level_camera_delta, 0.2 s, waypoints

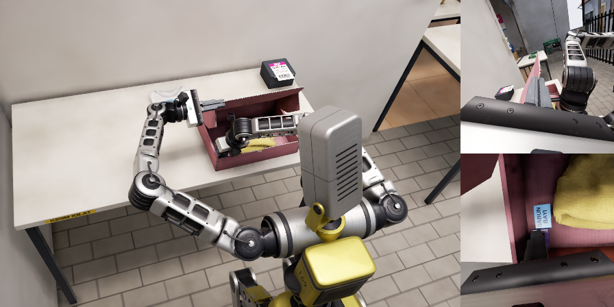R 82 1148 948, -24 93 26, 89 10 45, 0. L 55 911 961, 94 0 33, 29 51 -81, 2. Base. Camera 1196, 7 77 64, 100 -9 0

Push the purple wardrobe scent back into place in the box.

R498511502500499500500 L500500500500500499498 B500500500
